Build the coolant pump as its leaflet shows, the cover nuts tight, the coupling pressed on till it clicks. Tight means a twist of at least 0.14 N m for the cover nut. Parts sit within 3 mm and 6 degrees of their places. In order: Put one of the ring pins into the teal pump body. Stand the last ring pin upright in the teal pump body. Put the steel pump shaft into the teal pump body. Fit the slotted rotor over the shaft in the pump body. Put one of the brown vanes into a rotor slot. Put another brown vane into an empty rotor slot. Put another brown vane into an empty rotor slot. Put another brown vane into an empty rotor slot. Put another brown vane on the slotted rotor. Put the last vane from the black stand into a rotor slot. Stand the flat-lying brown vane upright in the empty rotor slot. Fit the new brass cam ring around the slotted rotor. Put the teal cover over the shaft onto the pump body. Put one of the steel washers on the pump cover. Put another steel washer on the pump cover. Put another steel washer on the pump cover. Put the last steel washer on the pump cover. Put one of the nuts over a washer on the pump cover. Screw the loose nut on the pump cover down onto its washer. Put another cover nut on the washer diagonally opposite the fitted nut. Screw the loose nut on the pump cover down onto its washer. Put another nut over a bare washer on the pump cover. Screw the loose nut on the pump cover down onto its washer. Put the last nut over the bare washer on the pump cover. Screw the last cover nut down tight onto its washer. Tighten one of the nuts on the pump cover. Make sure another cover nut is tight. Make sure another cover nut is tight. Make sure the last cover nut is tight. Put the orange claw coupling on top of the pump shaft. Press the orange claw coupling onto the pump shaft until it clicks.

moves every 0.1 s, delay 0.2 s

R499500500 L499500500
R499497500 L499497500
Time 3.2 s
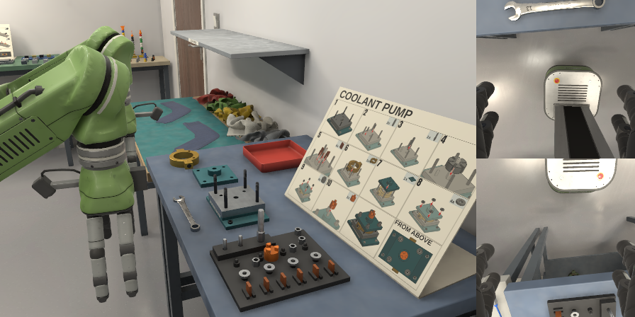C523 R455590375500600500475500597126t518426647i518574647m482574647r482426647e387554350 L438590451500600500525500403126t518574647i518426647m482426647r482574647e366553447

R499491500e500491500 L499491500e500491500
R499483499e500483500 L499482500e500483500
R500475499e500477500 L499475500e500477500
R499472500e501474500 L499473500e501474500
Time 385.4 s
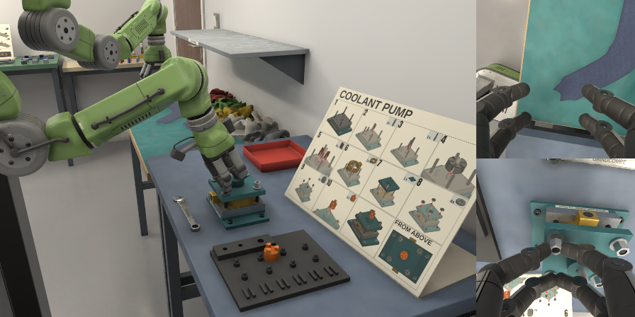C523 R496597452537592510473500596007t518489646i518512646m482505643r482495643e405560416 L431579610500600500586500551055t519535646i518464646m482465647r482535646e402539542

R497500493500561500500
R496500494500560500500
R495500495500560500500
R494500495500561501500i499475487m500484491r500516491
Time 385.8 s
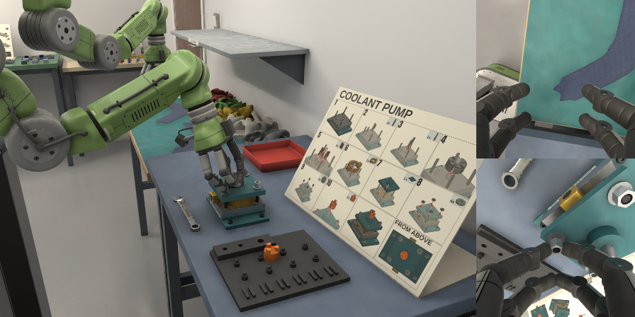C523 R495597449531592478557500582007t518490646i518513646m482505643r482495643e415559422 L431579610500600500586500551055t519535646i518464646m482465647r482535646e402539542

R494500497500561501500
R494500498500556500500
R496500498500536500500
Rt500517492i499475488m500483491r500517491
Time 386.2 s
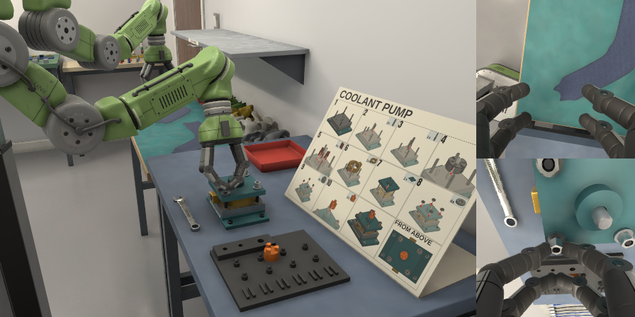C523 R492597448503592462600501509007t518489646i518512646m482505643r482495643e428553430 L431579610500600500586500551055t519535646i518464646m482465647r482535646e402539542

R498500499500502500500t500517491i499474486m500482490r500518490
Ri499474486e500495500 Le500501501
R499500498i499473486
Ri499473486
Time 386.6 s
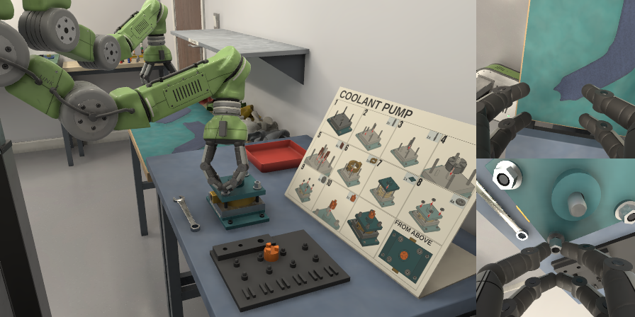C523 R491597448495592462599500487007t518489646i518512646m482505643r482495643e429550431 L431579610500600500586500551055t519535646i518464646m482465647r482535646e402539542

Rt500518491i499473486
Rt500514493i499479490m500486492r500514492
R499499499t500505498i500492497m500495498r500505498
R499499499500499500500t500499500i500501500m500501500r500499500
R500499498500493500500t500499500m500501500r500499500
R500500498500485500500t500498500i500501500m500502500r500498500
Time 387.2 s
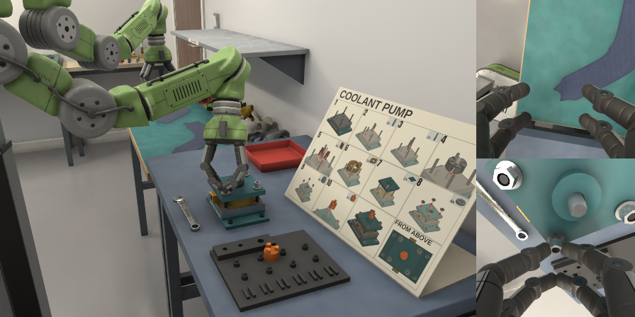C523 R491597448495592462599500488008t518489646i518513646m482506643r482494643e429549431 L431579610500600500586500551055t519535646i518464646m482465647r482535646e402539542

R501500499500475500500t500498500i500502500m500502500r500498500
R502500500500465500500t500497500i500502500m500502500r500498500
R503500500501455500500i500502500
R504500500501447500500t500499500
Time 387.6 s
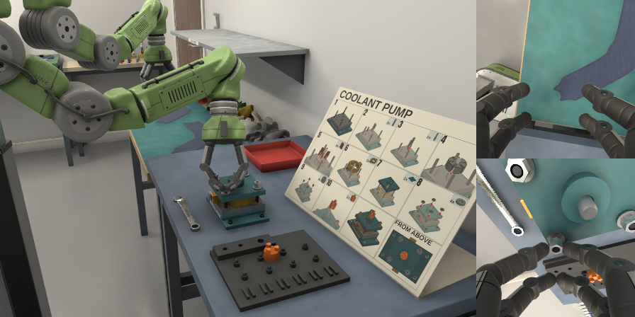C523 R492597447505592462599501514013t518486646i518515646m482508644r482492644e424552429 L431579610500600500586500551055t519535646i518464646m482465647r482535646e402539542

R504499502501444500500t500501500
R503499503500444499500
R502499503501443499500t500500499m500503501r500497501
R501500504501443500500t500498500m500505502r500494502
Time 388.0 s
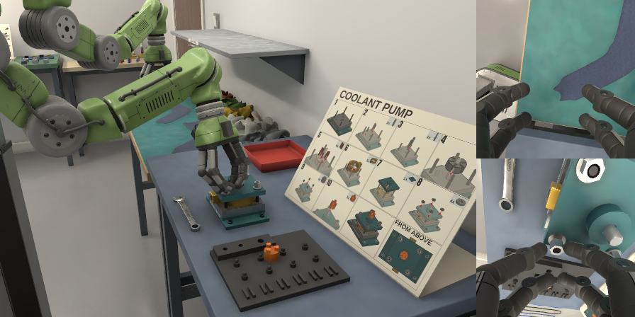C523 R495597449529593476562501578016t518485646i518517646m482509644r482491644e413556421 L431579610500600500586500551055t519535646i518464646m482465647r482535646e402539542

R500500504501443500500t500498501i500501500m500506502r500493502
R499500504500443500500m500505502
R498499503500443499500t500499501m500504501r500497501
R497499503501443499500r500498501
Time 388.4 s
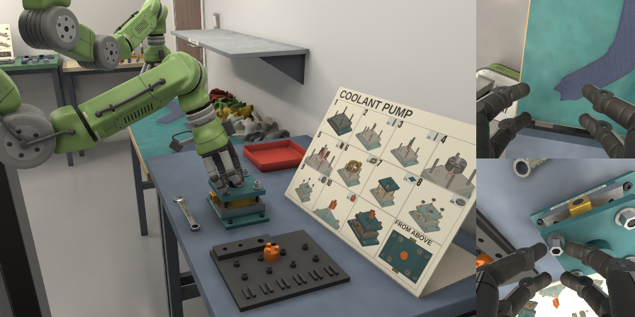C523 R496597452536593506485500599018t518483646i518517646m482514645r482485645e405557415 L431579610500600500586500551055t519535646i518464646m482465647r482535646e402539542

R496500503501443500500
R495500502500443500500
R495499501500442500500
R495499500500442500500r500499500
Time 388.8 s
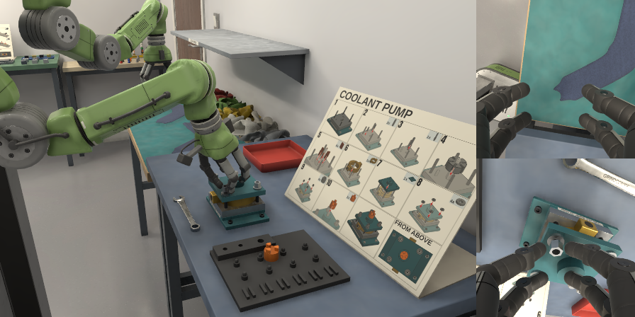C523 R494597454521593531418500557019t518483647i518518646m482517646r482483646e409556416 L431579610500600500586500551055t519535646i518464646m482465647r482535646e402539542

R495499499500442500500
R494499498500443500500
R495499497500443500500
R495499497500442500500
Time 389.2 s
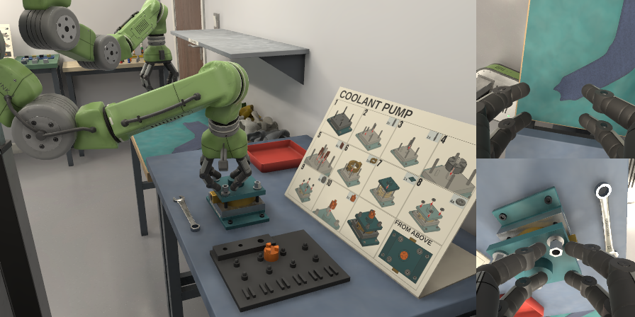C523 R491598455491593536403500478019t518483647i518518646m482517646r482482646e423551418 L431579610500600500586500551055t519535646i518464646m482465647r482535646e402539542

R496499496501442500500
R496499495501442500500
R497499494500443499500
R498499494500443499500
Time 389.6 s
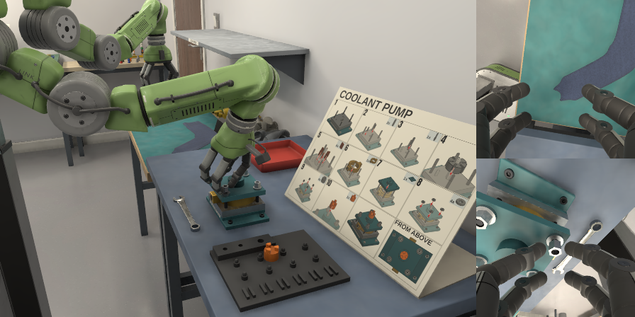C523 R489597453467592519450500413019t518483647i518518646m482517646r482482646e436540423 L431579610500600500586500551055t519535646i518464646m482465647r482535646e402539542

R499499494500442500500
R499500495500446500500
R500499496500465500500
hold
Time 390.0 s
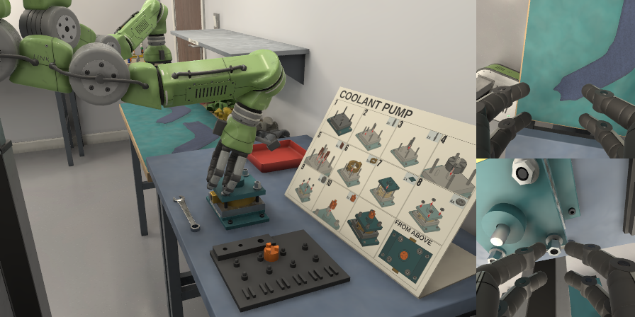C523 R489597450464593489529500404019t518483647i518518646m482517646r482482646e439530429 L431579610500600500586500551055t519535646i518464646m482465647r482535646e402539542

hold
hold
R499500499t500505500i500495500m500496500r500505500
R499500500500503500500
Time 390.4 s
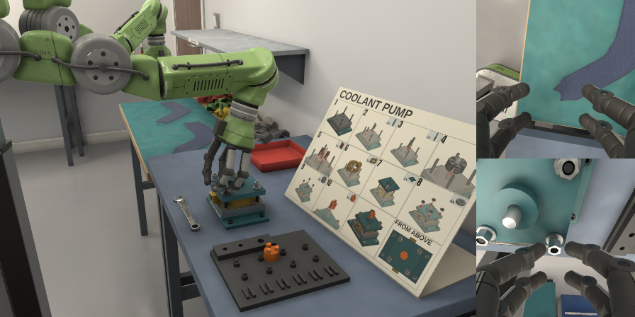C523 R489597449467593482548500413019t518483647i518518646m482517646r482482646e439529430 L431579610500600500586500551055t519535646i518464646m482465647r482535646e402539542

R498500500500508500500t500505500m500496500
R498500500500515500500t500502499i500498499r500502499
R498500500500525500500t500507496i500491496m500491496r500509496
R499500501500535500500t500512494i500484493m500485493r500515493
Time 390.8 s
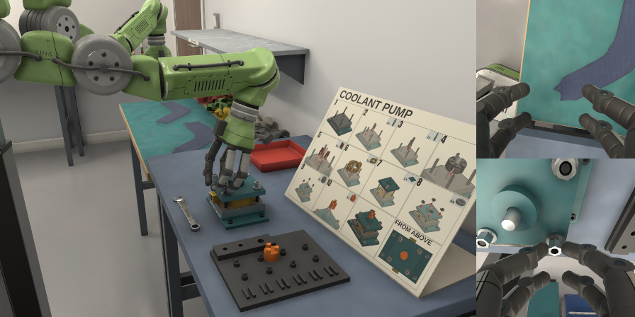C523 R489597450466593484542500409011t518487647i518514647m482514646r482486646e439530430 L431579610500600500586500551055t519535646i518464646m482465647r482535646e402539542

R500500502500545499500t500514493i500481491m500483491r500517492
R500499503500553499500t500516492i500479489m500485492r500515492
R501499503500556500500
R502499503501558500500t501517493i500478490m500485493r500515493
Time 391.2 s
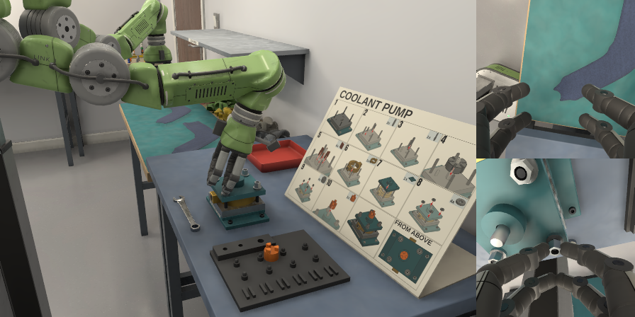C523 R488598452463593504489500401008t518488646i518511645m482506643r482494643e437537425 L431579610500600500586500551055t519535646i518464646m482465647r482535646e402539542

R503499502500558500500t501517492i500478489r500515492
R503499501500557500500m500485492
R504499500500557500500
R504499499500557499500t500515493i500480490m500487493r500513493
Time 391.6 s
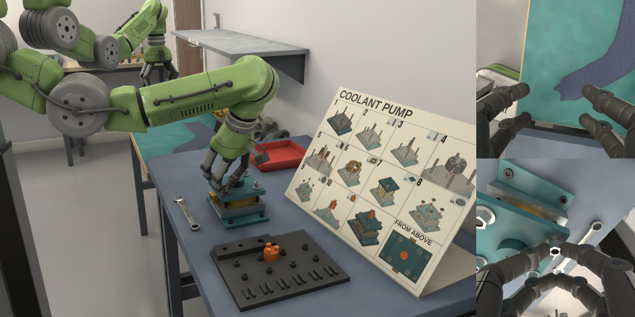C523 R490597454477593530419499441007t518488646i518512645m482505643r482495643e427549419 L431579610500600500586500551055t519535646i518464646m482465647r482535646e402539542

R504499498500557499500t500514494i500481491m500488494r500512494
R504500498500558499500m500489495r500511495
R504500497500558500500t500513494i500482492
R504499496500558500500i500483492m500490495r500510495
